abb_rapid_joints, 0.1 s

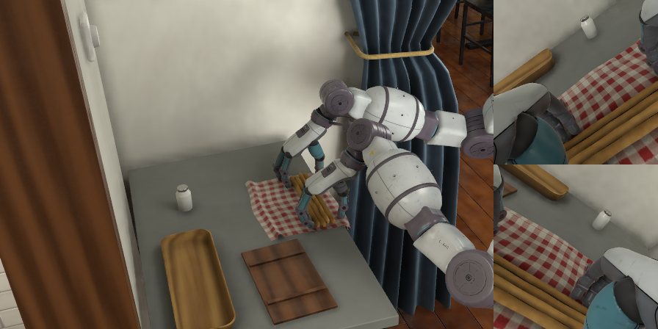R joints 34 25 -5 101 31 -80 -5, 713 -302 871, -2 -1 -100, 96 28 -2, 69, tips 21 14 153, 30 103 155, 6 103 154. L joints 53 8 -57 99 1 -101 70, 653 -117 871, -2 0 -100, -96 -27 2, 66, tips 22 -15 154, 30 -102 155, 6 -101 154. Torso joints 526. Base. Camera 653 1311 1912, 11 -85 -52, -99 -8 -9
T_ROB_R: MoveAbsJ [33.9,24.9,-5.3,101.2,31.4,-79.9,-5.3], vmax, fine, tool0;
T_ROB_R: g_MoveTo 68.6;
T_ROB_R: Set_thumb [21.4,13.6,153.5];
T_ROB_R: Set_index [30.1,102.7,154.6];
T_ROB_R: Set_middle [5.8,102.6,154.4];
T_ROB_L: MoveAbsJ [52.9,7.6,-57.4,98.8,0.9,-101.3,70.0], vmax, fine, tool0;
T_ROB_L: g_MoveTo 66.3;
T_ROB_L: Set_thumb [21.7,-15.0,153.5];
T_ROB_L: Set_index [29.8,-102.2,154.7];
T_ROB_L: Set_middle [5.7,-101.2,154.3];
Set_torso [525.8];
Set_base [0.0,0.0,0.0];

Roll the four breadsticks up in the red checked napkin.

T_ROB_R: MoveAbsJ [33.5,25.2,-5.2,101.7,31.6,-80.4,-5.1], vmax, fine, tool0;
T_ROB_R: g_MoveTo 68.4;
T_ROB_R: Set_thumb [21.3,12.8,153.7];
T_ROB_R: Set_index [29.1,101.7,154.6];
T_ROB_R: Set_middle [5.9,102.3,154.5];
T_ROB_L: MoveAbsJ [52.6,7.4,-57.5,99.2,0.9,-102.0,70.1], vmax, fine, tool0;
T_ROB_L: g_MoveTo 57.1;
T_ROB_L: Set_thumb [21.6,-20.5,153.5];
T_ROB_L: Set_index [29.8,-97.3,154.8];
T_ROB_L: Set_middle [5.7,-99.1,154.3];
Set_base [0.0,-0.1,0.0];
